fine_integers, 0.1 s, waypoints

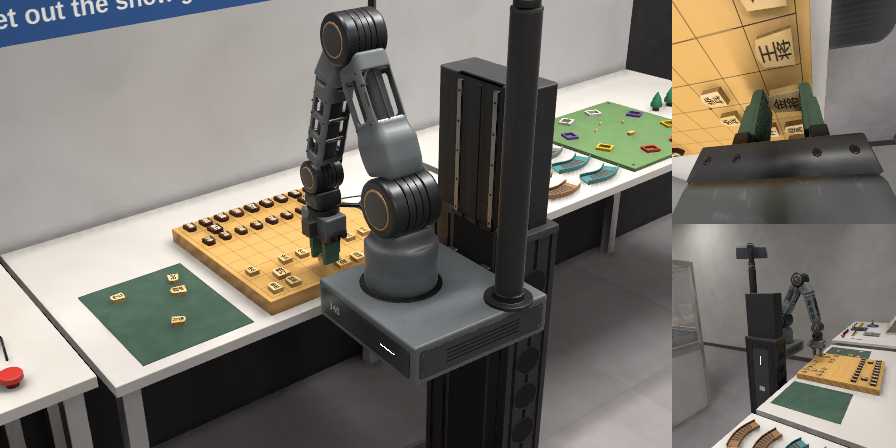R 59 -274 76, 0 0 -100, -5 100 0, 33. Base. Camera 946 1176 968, -48 -76 -44, -84 55 -3
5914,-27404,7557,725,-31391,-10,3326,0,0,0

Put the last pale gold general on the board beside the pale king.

5911,-27546,5722,947,-31393,-27,2568,36,-2,0
